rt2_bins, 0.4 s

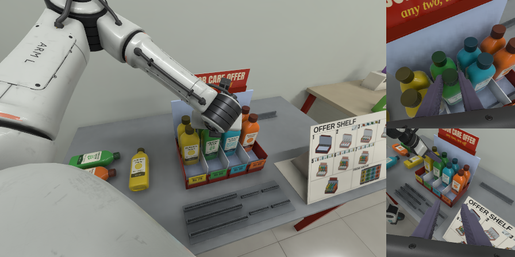R 573 -175 415, 7 74 -67, 99 -10 0, 44. L 515 237 229, 59 36 -72, 51 -86 0, 33. Base. Head 36 42. Camera 138 49 591, 60 44 -67, 59 -81 0

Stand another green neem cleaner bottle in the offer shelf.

0 128 128 128 128 128 128 167 127 127 130 128 128 128 255 128 128 128 128 128
